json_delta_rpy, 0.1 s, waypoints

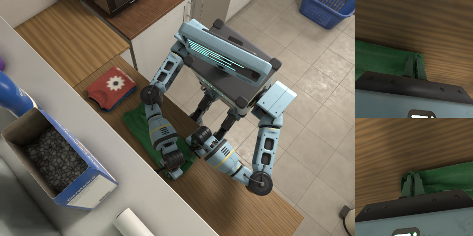R 554 96 920, 18 0 -98, -10 -99 -2, 6. L 395 110 923, 17 0 -98, 10 99 1, 6. Base. Camera 691 257 2134, -29 -26 -92, -69 72 2

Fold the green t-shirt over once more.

{"right": {"position": {"x": -1.4, "y": -14.1, "z": 19.0}, "rotation": {"roll": -0.1, "pitch": 0.4, "yaw": -0.2}, "grip": 0.07}, "left": {"position": {"x": -1.5, "y": -14.0, "z": 18.0}, "rotation": {"roll": 0.0, "pitch": 0.7, "yaw": 0.1}}, "base": {"forward": 0.1, "left": 0.0, "turn_left": 0.0}}
